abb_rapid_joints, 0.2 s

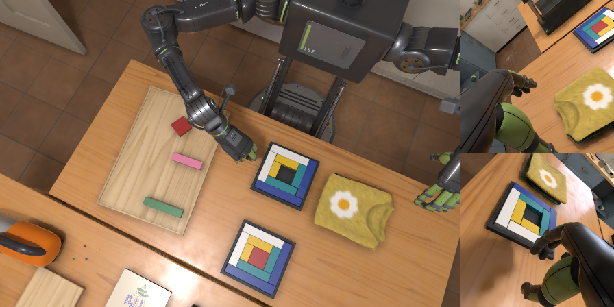R joints 85 53 -85 108 108 -57 -32, 438 -117 76, 2 5 -100, 15 99 5, 43, tips 15 18 124, 24 76 126, 6 76 126, -10 40 66, -21 39 60. L joints 4 114 27 119 105 -74 39, 384 329 291, 0 0 -100, -100 0 0, 96, tips 15 12 123, 21 -106 124, 4 -106 125, -13 -107 122, -28 -104 102. Torso joints 369. Base. Camera 692 -32 1014, -24 -12 -96, -41 91 -1
T_ROB_R: MoveAbsJ [85.4,52.8,-84.6,107.5,107.6,-57.0,-32.3], vmax, fine, tool0;
T_ROB_R: g_MoveTo 43.3;
T_ROB_R: Set_thumb [15.1,17.9,124.4];
T_ROB_R: Set_index [24.1,76.1,125.6];
T_ROB_R: Set_middle [6.3,76.2,125.5];
T_ROB_R: Set_ring [-9.7,40.0,66.0];
T_ROB_R: Set_little [-21.2,39.3,59.5];
T_ROB_L: MoveAbsJ [4.5,114.1,27.1,118.6,104.6,-73.9,38.7], vmax, fine, tool0;
T_ROB_L: g_MoveTo 96.0;
T_ROB_L: Set_thumb [15.0,12.0,123.1];
T_ROB_L: Set_index [21.1,-105.6,124.2];
T_ROB_L: Set_middle [4.0,-106.2,125.3];
T_ROB_L: Set_ring [-12.6,-106.9,121.5];
T_ROB_L: Set_little [-28.1,-104.4,102.2];
Set_torso [369.3];
Set_base [0.0,0.0,0.0];

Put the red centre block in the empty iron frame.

T_ROB_R: MoveAbsJ [84.4,59.0,-83.3,108.5,108.7,-58.2,-33.9], vmax, fine, tool0;
T_ROB_R: g_MoveTo 46.9;
T_ROB_R: Set_thumb [15.2,16.0,124.3];
T_ROB_R: Set_index [24.0,77.5,125.6];
T_ROB_R: Set_middle [6.3,77.7,125.5];
T_ROB_R: Set_ring [-9.8,40.0,66.2];
T_ROB_R: Set_little [-21.3,39.0,59.5];
